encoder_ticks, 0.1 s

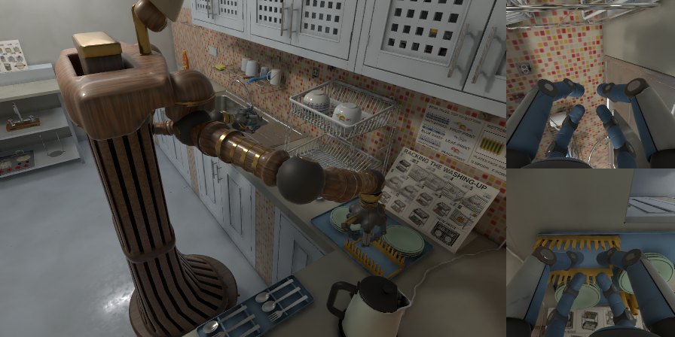R joints 85 95 -115 103 88 -55 -28, 572 -613 125, 15 2 -99, 69 71 12, 36, tips 0 -29 179, 27 0 180, 0 27 179, -27 0 179. L joints 98 45 -115 133 -11 -52 92, 680 315 226, 95 2 -30, -22 -63 -74, 36, tips 0 28 179, 27 0 178, 0 -27 178, -28 0 179. Torso joints 406. Base. Camera -224 -1110 980, 44 72 -54, 85 -52 0
3012,3134,734,3216,3047,1421,1733,36,0,-29,179,27,0,180,0,27,179,-27,0,179,3158,2561,736,3565,1927,1457,3092,36,0,28,179,27,0,178,0,-27,178,-28,0,179,406,0,0,2048

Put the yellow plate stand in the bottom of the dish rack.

3008,3120,711,3165,3055,1425,1700,34,0,-27,179,26,0,179,0,26,178,-25,0,178,3158,2562,737,3566,1928,1457,3092,36,0,27,178,28,0,178,0,-28,179,-28,0,179,405,0,0,2048
